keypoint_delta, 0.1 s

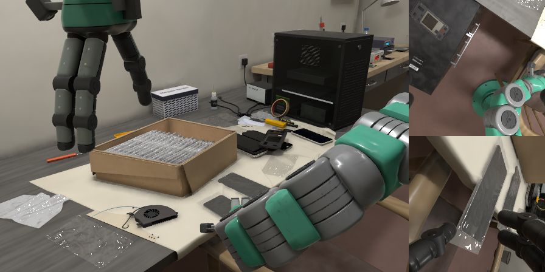R 70 483 629, 5 54 84, 0 -84 54, 42, tips 0 -30 145, 12 29 146, -12 29 146. L -106 119 366, 0 100 0, 29 0 96, 126, tips 0 75 145, 12 -74 147, -12 -74 147. Camera 520, -1 38 92, 100 3 0

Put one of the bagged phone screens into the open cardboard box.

R497513501500502499505494502t500500500i500500500m500500500 L500500500500500501500500501
